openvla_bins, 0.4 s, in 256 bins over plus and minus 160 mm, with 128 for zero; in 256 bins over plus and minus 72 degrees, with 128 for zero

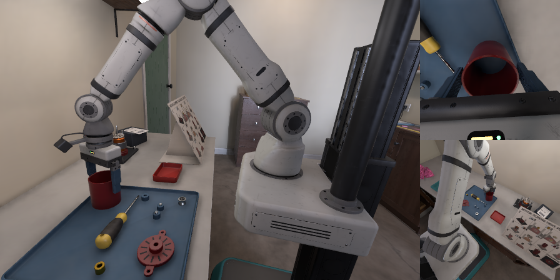R -309 127 572, -6 95 32, -90 -19 39, 88. Base. Camera 1164, 6 -95 -31

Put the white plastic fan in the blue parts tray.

128 121 126 128 128 128 217 128 128 128
